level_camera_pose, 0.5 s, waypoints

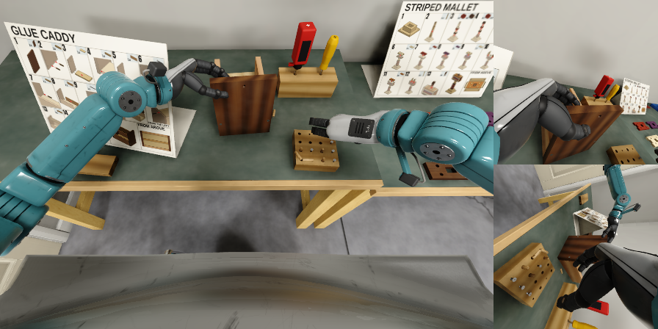R 208 415 315, 10 77 64, -99 0 16, 68, tips 15 5 125, 21 88 125, 4 88 126. L -58 372 414, 89 46 3, 5 -3 -100, 42, tips 15 -19 124, 21 -75 125, 4 -75 125. Base. Head 0 62. Camera 1365, 0 88 47, 100 0 0
R552604329510577564401500516068t500500500i500500500m500500500 L486593354589546503505497400042t500500500i500500500m500500500 B500500500 E500500

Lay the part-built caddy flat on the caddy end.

L486593354589546503505497400025t500491500i500508500m500510500
